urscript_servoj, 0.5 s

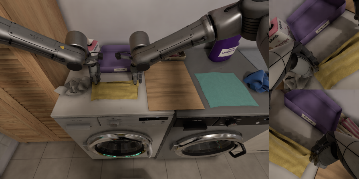R joints 100 36 -106 106 78 -58 95, 613 -3 60, -35 0 -94, 94 0 -35, 0, tips 18 45 132, 24 60 135, 7 59 134, -11 55 132. L joints 103 58 -121 115 75 -45 81, 612 203 60, -36 1 -93, -93 3 36, 0, tips 18 -47 133, 25 -61 136, 6 -59 135, -11 -53 131. Torso joints 703. Base. Head 0 49. Camera 133 2 548, 66 0 -75, 0 -100 0
servoj([1.7389, 0.6205, -1.8490, 1.8482, 1.3529, -1.0168, 1.6602]) # right
rq_move(255) # right
set_thumb([0.018, 0.045, 0.132]) # right
set_index([0.024, 0.060, 0.135]) # right
set_middle([0.007, 0.059, 0.134]) # right
set_ring([-0.011, 0.055, 0.132]) # right
servoj([1.8027, 1.0091, -2.1159, 2.0144, 1.3099, -0.7829, 1.4184]) # left
rq_move(255) # left
set_thumb([0.018, -0.047, 0.133]) # left
set_index([0.025, -0.061, 0.136]) # left
set_middle([0.006, -0.059, 0.135]) # left
set_ring([-0.011, -0.053, 0.131]) # left
set_torso([0.703])
set_base([0.000, 0.000, 0.0000])
set_head([0.0002, 0.8514])

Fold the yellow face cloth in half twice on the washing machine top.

servoj([1.6933, 0.5586, -1.8288, 1.6610, 1.5044, -1.0104, 1.4752]) # right
set_thumb([0.019, 0.058, 0.127]) # right
set_index([0.023, 0.051, 0.131]) # right
set_middle([0.007, 0.055, 0.132]) # right
set_ring([-0.011, 0.056, 0.132]) # right
servoj([1.7573, 0.9074, -2.0807, 1.8169, 1.5527, -0.8011, 1.1960]) # left
set_thumb([0.019, -0.062, 0.127]) # left
set_index([0.023, -0.048, 0.131]) # left
set_middle([0.006, -0.054, 0.133]) # left
set_base([0.000, 0.000, 0.0001])
